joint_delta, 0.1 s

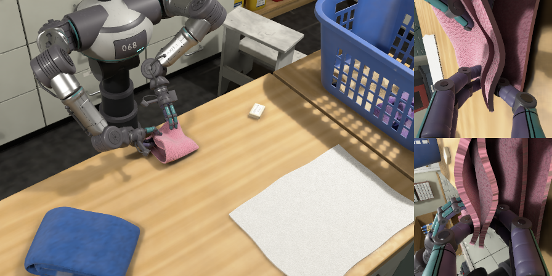R joints 117 27 19 89 42 -53 45, 372 -81 39, 0 89 -45, -1 -45 -89, 2, tips 0 -6 97, 8 7 99, -8 6 98. L joints 114 3 54 119 -141 -69 125, 361 -23 39, 78 -16 -61, -59 13 -79, 2, tips 0 9 97, 8 -5 97, -8 -3 97. Torso joints 299. Camera 1234 -649 1076, -53 46 -71, 61 79 5

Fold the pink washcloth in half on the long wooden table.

R504510492504493494496498t500523486i500481490m500481490 L499487507491510497499498t500478487i500517491m500516491
